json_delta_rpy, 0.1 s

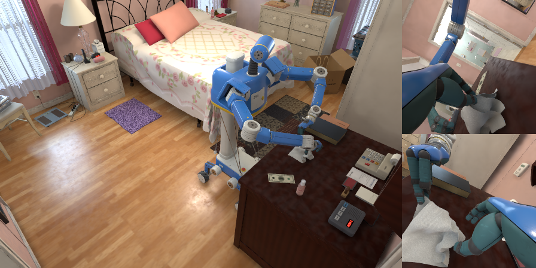R 614 -70 919, -15 20 -97, 37 92 13, 58, tips 15 12 124, 21 84 126, 4 86 125. L 504 -18 921, 28 -52 -81, 10 85 -51, 0, tips 13 -39 125, 17 -52 126, 6 -45 62. Base. Camera 1011 -1387 2121, -55 51 -66, 69 72 -2

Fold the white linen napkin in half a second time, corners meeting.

{"right": {"position": {"x": -0.2, "y": 0.6, "z": -5.8}, "rotation": {"roll": -0.1, "pitch": 0.0, "yaw": -0.4}, "grip": 0.40, "thumb": {"thumb_x": 0.0, "thumb_y": 1.5, "thumb_z": 0.0}, "index": {"index_x": 0.0, "index_y": -3.8, "index_z": 0.0}, "middle": {"middle_x": 0.0, "middle_y": -3.9, "middle_z": 0.0}}}
